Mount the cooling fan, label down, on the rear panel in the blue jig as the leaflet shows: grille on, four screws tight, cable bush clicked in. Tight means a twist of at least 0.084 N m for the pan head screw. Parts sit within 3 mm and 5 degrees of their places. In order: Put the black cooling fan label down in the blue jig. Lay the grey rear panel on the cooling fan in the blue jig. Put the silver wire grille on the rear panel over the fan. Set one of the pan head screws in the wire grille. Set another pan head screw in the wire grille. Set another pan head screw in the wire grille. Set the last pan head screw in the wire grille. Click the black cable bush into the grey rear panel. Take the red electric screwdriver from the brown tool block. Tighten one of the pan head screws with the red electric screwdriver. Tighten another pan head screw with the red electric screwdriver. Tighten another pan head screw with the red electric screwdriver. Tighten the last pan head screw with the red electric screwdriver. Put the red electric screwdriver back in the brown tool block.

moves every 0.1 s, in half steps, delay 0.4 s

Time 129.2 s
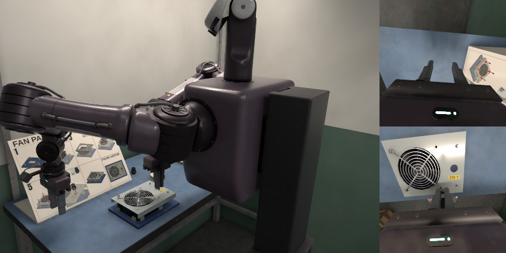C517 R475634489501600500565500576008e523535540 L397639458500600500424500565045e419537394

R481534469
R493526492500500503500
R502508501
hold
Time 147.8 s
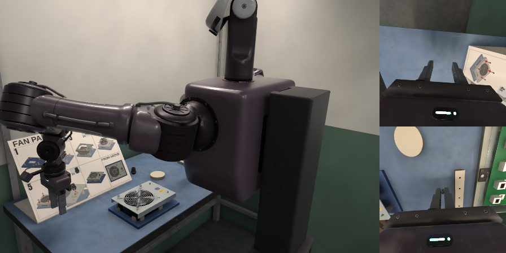C517 R501639548500600500564500576008e569541554 L397639458500600500424500565045e419537395

R463488406
R462488407e416480476
R462486407e414476469
R463486409e418486464
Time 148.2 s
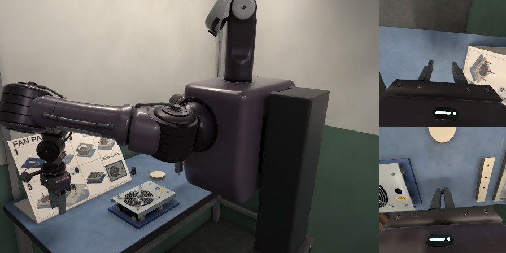C517 R493636528500600500564500576008e556539553 L397639458500600500424500565045e419537394

R466492408e419492457
R466498415e423484453
R477516443e442492461
R491532470e468512482
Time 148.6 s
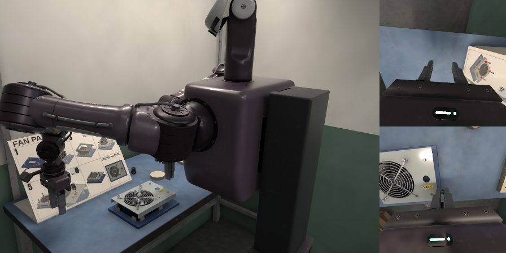C517 R484634507500600500564500576008e538536548 L397639458500600500424500565045e419537394

R500524490
hold
R503500503
hold
